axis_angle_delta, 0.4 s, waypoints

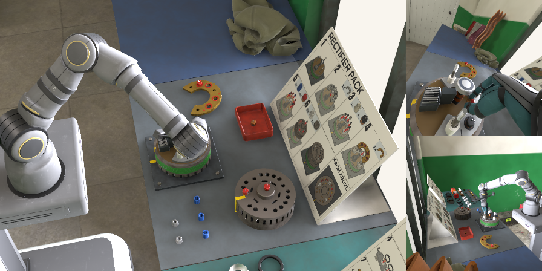R 468 -18 92, -17 26 -95, 61 78 10, 4, tips 13 27 104, 13 50 105, 5 38 53. Base. Camera 315 -1001 1279, 12 64 -76, 98 -21 -2

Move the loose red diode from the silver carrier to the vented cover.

position: 1.7 -2.3 4.8; rotation: -0.59 -0.80 -0.11 4.2; gripper: 0.0; thumb: 0.0 0.7 -0.2; index: 0.1 -0.7 -0.2; middle: 0.0 0.0 0.0
